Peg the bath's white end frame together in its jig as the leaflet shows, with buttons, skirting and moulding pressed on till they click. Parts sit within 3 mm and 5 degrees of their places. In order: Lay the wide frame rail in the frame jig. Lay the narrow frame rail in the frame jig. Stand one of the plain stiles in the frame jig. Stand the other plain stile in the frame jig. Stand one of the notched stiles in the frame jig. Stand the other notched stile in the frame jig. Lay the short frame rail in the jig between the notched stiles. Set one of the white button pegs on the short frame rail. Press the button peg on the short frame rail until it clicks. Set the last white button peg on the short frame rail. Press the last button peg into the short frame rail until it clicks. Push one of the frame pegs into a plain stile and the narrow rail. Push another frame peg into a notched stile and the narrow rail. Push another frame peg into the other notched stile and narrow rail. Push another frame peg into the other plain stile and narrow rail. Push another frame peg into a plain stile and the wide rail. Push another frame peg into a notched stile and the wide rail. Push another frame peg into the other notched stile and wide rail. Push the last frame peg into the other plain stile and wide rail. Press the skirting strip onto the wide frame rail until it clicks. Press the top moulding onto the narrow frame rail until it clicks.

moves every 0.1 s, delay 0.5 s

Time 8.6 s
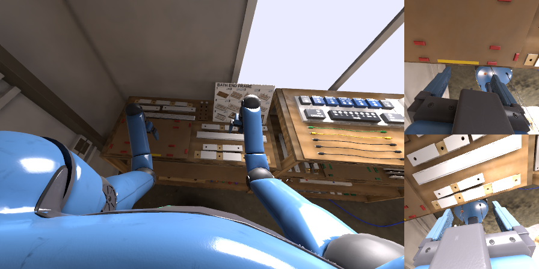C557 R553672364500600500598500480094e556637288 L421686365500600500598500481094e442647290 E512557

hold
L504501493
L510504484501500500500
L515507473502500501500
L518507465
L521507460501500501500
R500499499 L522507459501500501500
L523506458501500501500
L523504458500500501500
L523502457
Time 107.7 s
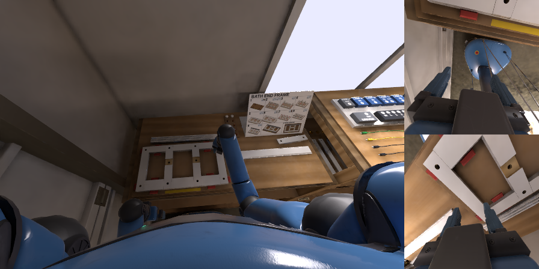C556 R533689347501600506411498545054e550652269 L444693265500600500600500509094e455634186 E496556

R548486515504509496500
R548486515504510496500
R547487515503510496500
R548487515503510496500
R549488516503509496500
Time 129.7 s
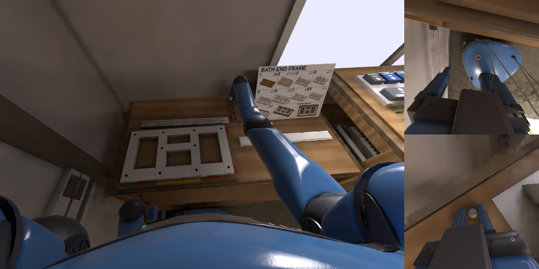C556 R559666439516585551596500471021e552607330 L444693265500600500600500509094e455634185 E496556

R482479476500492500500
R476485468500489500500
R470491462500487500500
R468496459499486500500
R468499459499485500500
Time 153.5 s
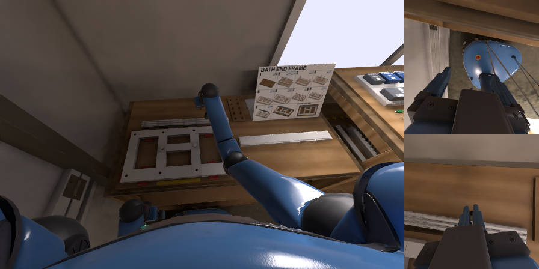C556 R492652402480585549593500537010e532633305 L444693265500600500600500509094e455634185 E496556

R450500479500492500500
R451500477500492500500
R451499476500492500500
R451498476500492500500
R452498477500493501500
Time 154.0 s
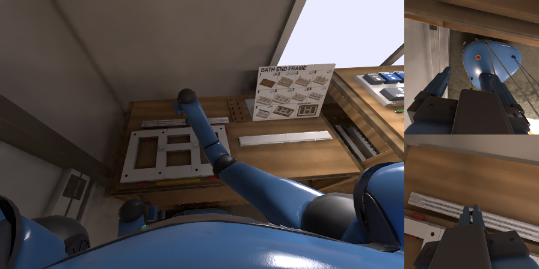C556 R465652390474585546587500550010e522631301 L444693265500600500600500509094e455634185 E496556

R452498477500493501500
R452499477500492500500
R453500478500492500500
R456501480500492501500
R461502482500492501500
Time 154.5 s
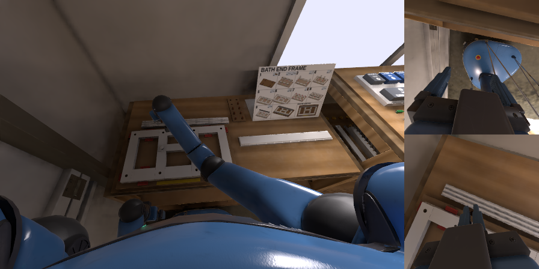C556 R438651377467585542578499562010e510626297 L444693265500600500600500509094e455634185 E496556

R470505485500493500500
R479507489500494500500
R489505495
hold
hold
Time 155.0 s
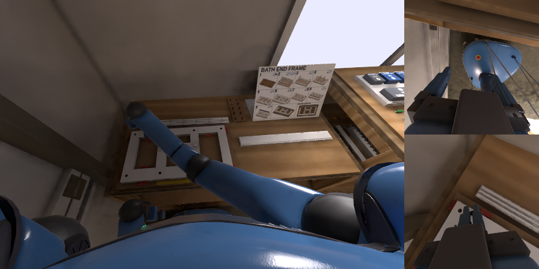C556 R413652365461585536568500573010e498618295 L444693265500600500600500509094e455634185 E496556

R501499500
hold
R501502499
R501504498
R501504498
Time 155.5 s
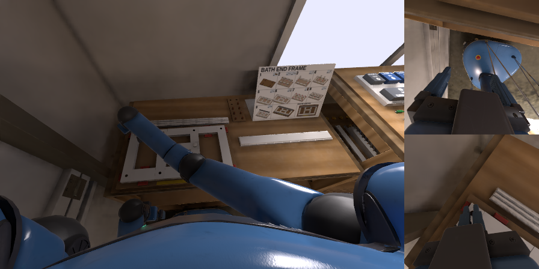C556 R407654362459585534564500577010e495615295 L444693265500600500600500509094e455634185 E496556

R501504499
R500504500
R500505500
R500505500
R500505500
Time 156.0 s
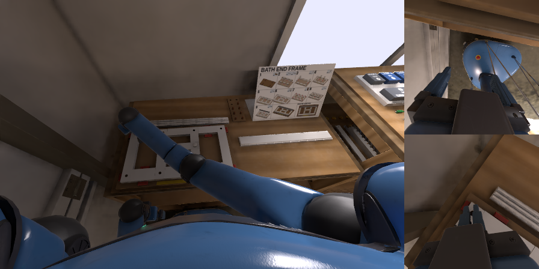C556 R408655362459585534564500577010e495616294 L444693265500600500600500509094e455634185 E496556

hold
hold
hold
R500501500
R500503500
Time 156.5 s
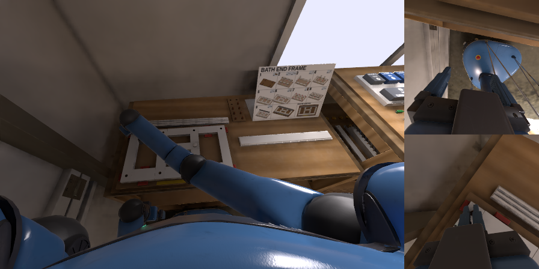C556 R408658362460585534564500577010e495616294 L444693265500600500600500509094e455634185 E496556

R499504501
R499504501
R500504500
R500506500
R499507500
R500508500499499500516
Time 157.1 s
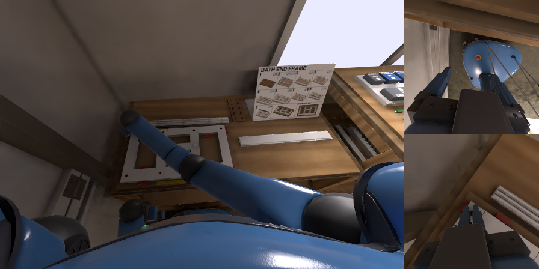C556 R407659362459585534564500577010e495616294 L444693265500600500600500509094e455634185 E496556

hold
R500501500500500500500
hold
hold
hold
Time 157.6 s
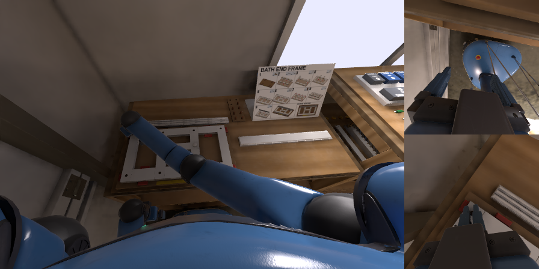C556 R407661362459585534564500577010e495616295 L444693265500600500600500509094e454635186 E496556

hold
R503488502500501500500
R509478505500502500500
R524478511500506500500
R539486517500510500500
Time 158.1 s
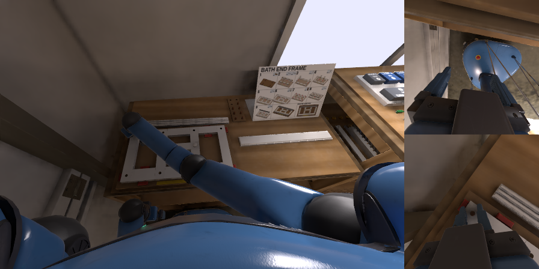C556 R407662362459585534564500577026e495616294 L444693265500600500600500509094e455634186 E496556

R546492521500511500500
R548497522500512500500
R548500522500512500500
R548501522500512500500
R548500522500512500500
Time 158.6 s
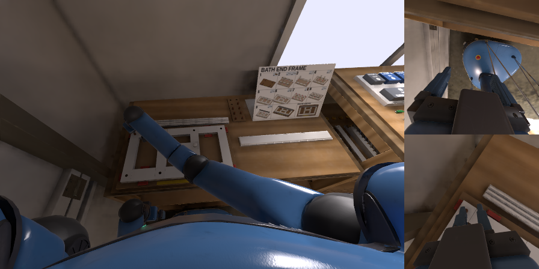C556 R418654367462585538570500571026e500621295 L444693265500600500600500509094e455634186 E496556

R548500521500512499500
R548501520500512499500
R549502520500512500500
R549502521500512500500
R549501521500512500500
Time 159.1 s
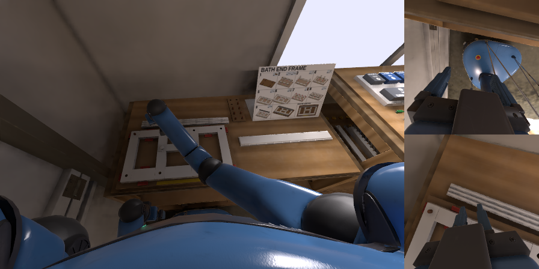C556 R444653379471585545584500554026e512629297 L444693265500600500600500509094e455634185 E496556

R548501520500512500500
R548502520500512499500
R548501521500512499500
R548500521500512500500
R548500521500512500500
